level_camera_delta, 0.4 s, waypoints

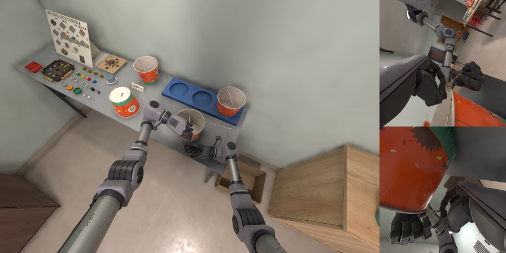R -23 672 264, -69 -71 9, -71 70 9, 0, tips 14 41 108, 21 49 109, 5 45 65, -12 42 57, -28 40 52. L 6 652 298, 70 72 0, -49 48 73, 0, tips 15 -41 108, 21 -49 109, 5 -44 67, -12 -41 59, -27 -39 53. Base. Head 0 62. Camera 1596, 0 88 47, 100 0 0

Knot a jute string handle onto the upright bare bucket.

R498498499498495501500t501504498i500496498m500500500r500499501l500500500 L500500500t502496498i500504497m500500500r500500500l500501501
